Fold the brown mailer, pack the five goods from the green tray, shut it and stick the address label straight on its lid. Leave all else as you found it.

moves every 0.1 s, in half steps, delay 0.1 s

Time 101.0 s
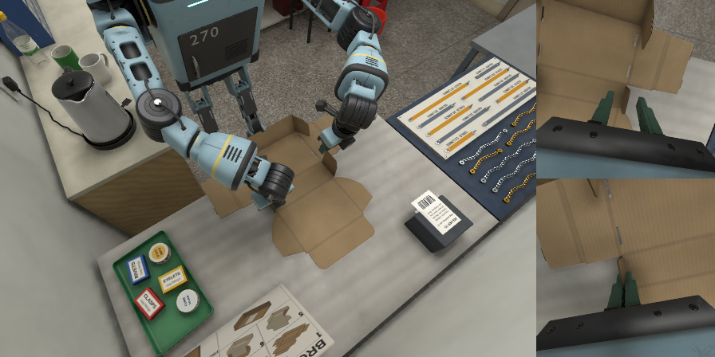C563 R495696331490597520585498552002e435621354 L542677366487597520585500553040e563625431

R496492508478500487500
R493492511472500482500
R491492512467500480500e432472476
R492492514464498477500e435472479
R490494514464498477500
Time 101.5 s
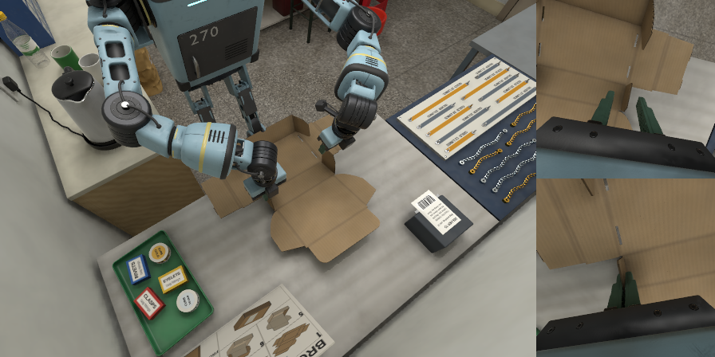C563 R494693333504600496585499552002e421616348 L542677366487597520585500553040e563625431

R491498516464500477500
R493496515462500478500
R493498515462498478500
R491500516465498479500
R492500514470500481500
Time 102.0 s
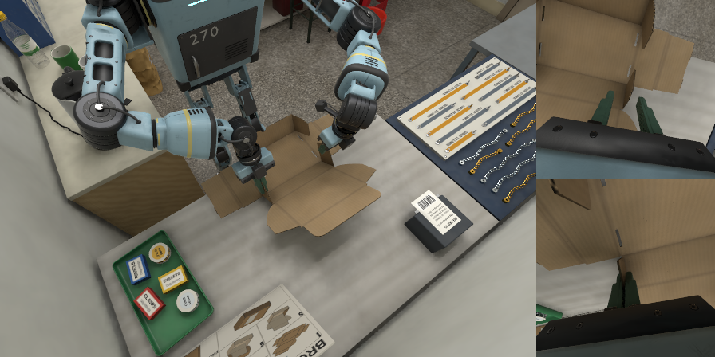C563 R491692337525590463584498553002e408614345 L542677366487597520585500553040e563625431

R496500506481500490500
hold
hold
L504528511503502501496
L506556521505502502490e502522512
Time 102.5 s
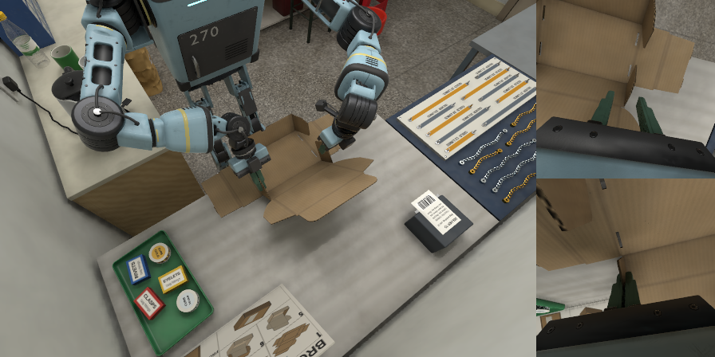C563 R490691339531584455584498554002e405617345 L542678366487597520585500553040e563625431

L499570522505502502500e500528511
Re504496499 L494560513503500503500e494526507
L495538508
hold
hold
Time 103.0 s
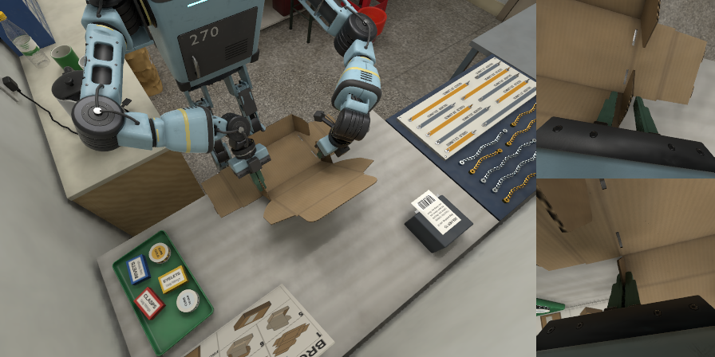C563 R490691339531584454584498554002e405616345 L542692371485596524585500553030e563631433

L500502500500500500470
hold
hold
hold
hold
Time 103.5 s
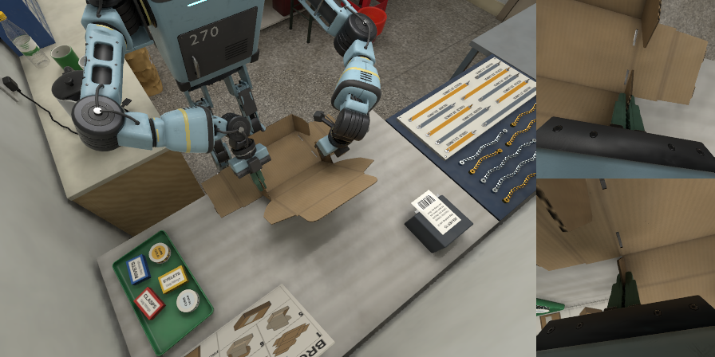C563 R491691339531584454584498554002e405616345 L542692371485596524585500552002e563631433

hold
R499502498497500499517
hold
hold
hold
R499498503500500500517
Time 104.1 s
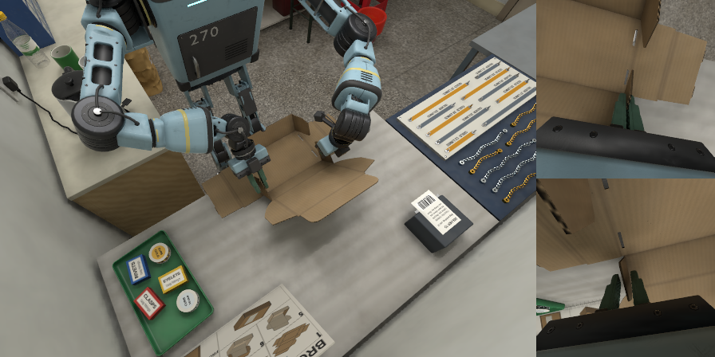C563 R490692339531583454584498554019e405616345 L542692371485596525585500553002e563631433

R498494505
R491478516500500500510 L497502503491502493500
R480458533 L495502508477502485500
R469454554506502504504e483472495 L493504515467500480500
R460464572512502509500e490474497 L493504515465500479500
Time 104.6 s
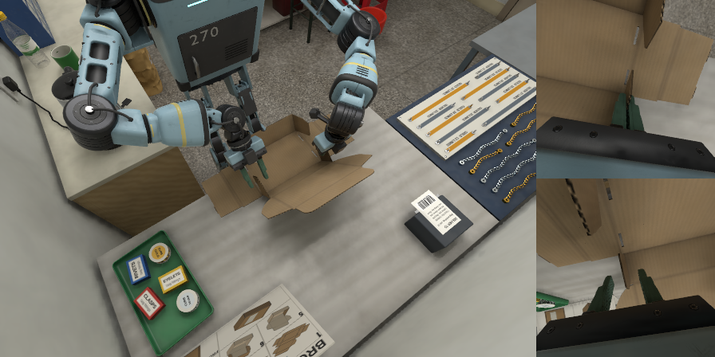C563 R487685344531583454584498554047e402614344 L541692372492599514585500552002e566632437

R458476577513502512503e495482498 L492506514465500479500
R460486570516502513500e499490498 L491508512465500479500
R470494551512502510500e502494499 L491508512466500478500
R486500524507500506500 L492510514466500478500
L494510513465500479500
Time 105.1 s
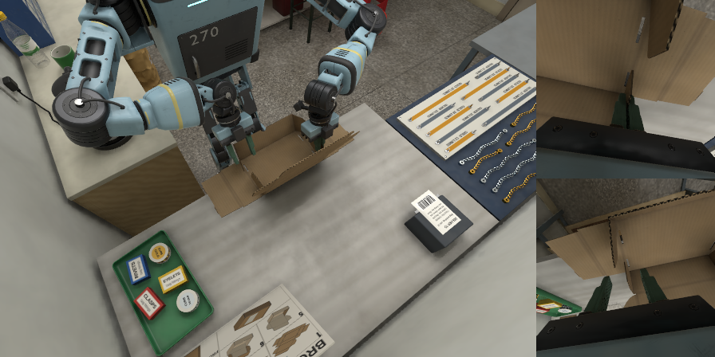C563 R477680361522590463585500553050e401610344 L539693376512597481585500553002e574634449

L494514513465500479500
L496510508475500484500
L497506503488500491500
hold
L502502499
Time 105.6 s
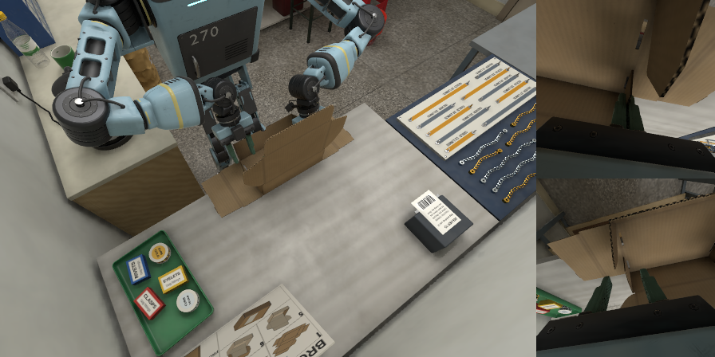C563 R477680361522591464585500553050e401609344 L537695378525588460585500553002e576639456

hold
R503514497494500496497
R504540488483500489500
R508558482480500486493
R511562479481500488500
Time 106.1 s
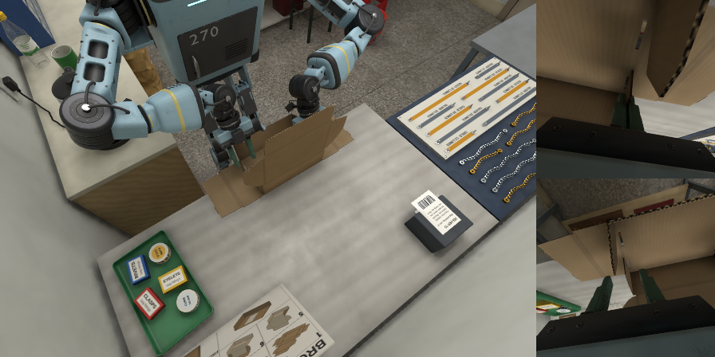C563 R478685360525588459585500553047e401613344 L537695378525588460585500553002e576639456

R513558478484500491493e512538509
R514548480489500493500e511528507
R511536479494500496496e508520504
R510526479
R510522481500500500495
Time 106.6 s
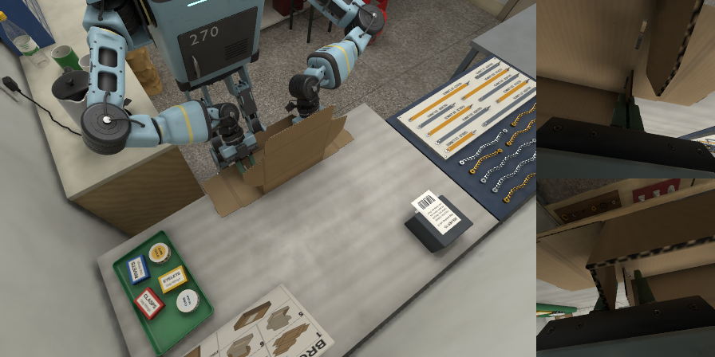C563 R482698353532580448585500552030e404623346 L538695378525588460585500553002e576638456

R513524483
R508522486499500498475
hold
hold
L500504500500500500500
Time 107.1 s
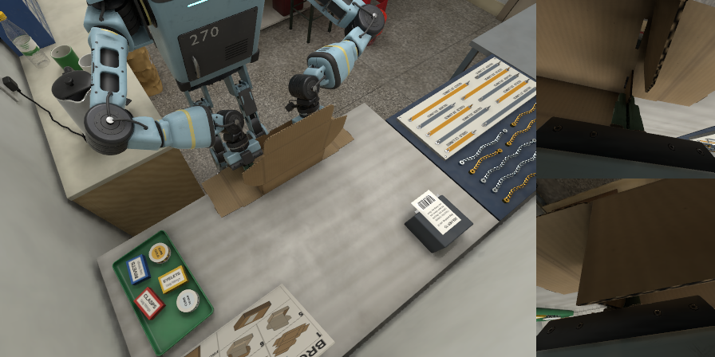C563 R484701350531581449585500552003e405623346 L538695378525588460585500553002e576639456

hold
hold
L500500500
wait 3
L499502498500500500540
hold
hold
